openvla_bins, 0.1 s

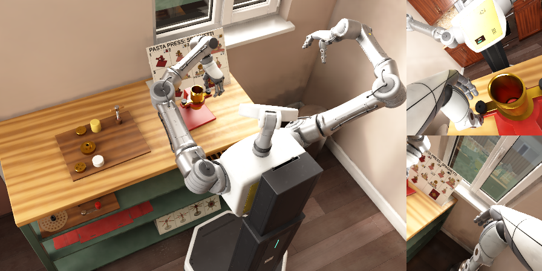R 513 -379 1888, -7 62 78, -51 -69 51, 104, tips 9 -10 133, 25 112 135, 7 113 135, -11 113 131. L 41 -214 1960, -7 63 78, -73 -56 39, 43, tips 14 -21 134, 26 -79 135, 7 -79 136, -11 -43 71. Base. Camera 1554, 6 -62 -78

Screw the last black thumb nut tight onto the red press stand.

127 128 127 128 128 128 255 128 128 128 128 128 128 128 128 128 128 128 128 126 128 127 130 113 109 97 128 129 129 128 128 128 128 128 128 128 128 128 128 128 128
